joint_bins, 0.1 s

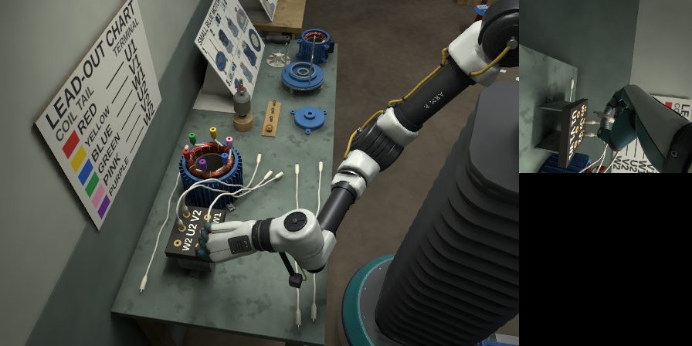R joints 7 28 80 -40 -70 24, 407 -591 170, -33 -75 -58, 86 -49 15, 1, tips 18 34 106, 19 55 108, 7 45 63, -10 43 56, -22 42 51. Torso joints 458. Base. Camera 752 -300 911, -58 -28 -77, -44 90 0

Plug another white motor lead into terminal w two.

129 131 120 124 136 123 0 128 128 128 128 128 128 128 128 128 128 128 128 128 128 128 128 128 128 128
